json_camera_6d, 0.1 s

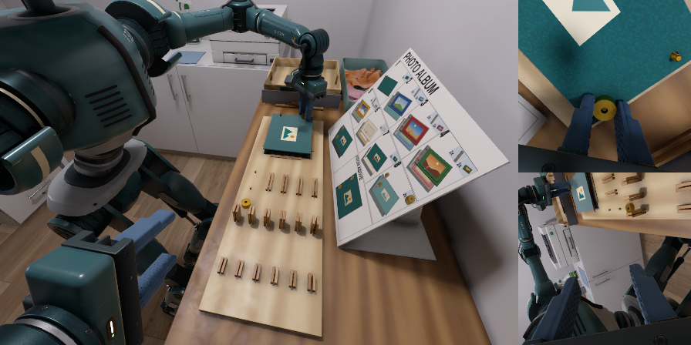R -113 82 277, 18 -29 94, -7 95 31, 51. L 150 -195 771, 2 71 71, -47 -62 63, 22. Base. Camera 1316, -2 -71 -71
{"right": {"position": [-0.113, 0.082, 0.277], "rotation": [0.980, 0.124, -0.154, -0.072, 0.949, 0.306], "gripper": 0.051}, "left": {"position": [0.150, -0.195, 0.771], "rotation": [-0.883, 0.346, -0.319, -0.470, -0.617, 0.632], "gripper": 0.022}, "base": [0.000, 0.000, 0.000]}

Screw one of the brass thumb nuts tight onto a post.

{"right": {"position": [-0.113, 0.082, 0.278], "rotation": [0.980, 0.124, -0.154, -0.072, 0.949, 0.306], "gripper": 0.051}, "left": {"position": [0.150, -0.195, 0.771], "rotation": [-0.998, -0.023, 0.051, 0.052, -0.706, 0.706], "gripper": 0.000}, "base": [0.000, 0.000, 0.000]}
